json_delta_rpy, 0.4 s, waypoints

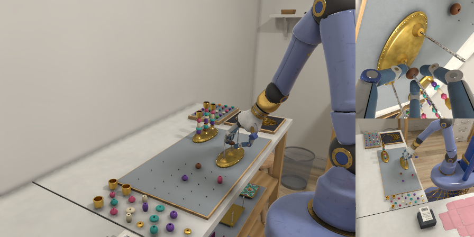R 442 -221 899, 57 0 -82, 82 0 57, 24, tips 0 -23 146, 16 9 145, -16 9 145. Base. Camera 92 715 1330, 50 -80 -33, -85 -53 0

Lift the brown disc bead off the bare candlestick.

{"arm": {"position": {"x": 2.1, "y": 0.1, "z": -0.8}, "rotation": {"roll": 0.1, "pitch": 5.1, "yaw": 0.0}, "thumb": {"thumb_x": 0.0, "thumb_y": 0.7, "thumb_z": -0.1}, "index": {"index_x": 0.2, "index_y": 0.0, "index_z": 0.0}, "middle": {"middle_x": -0.2, "middle_y": 0.0, "middle_z": 0.0}}, "base": {"forward": 0.1, "left": 0.5, "turn_left": 0.0}}
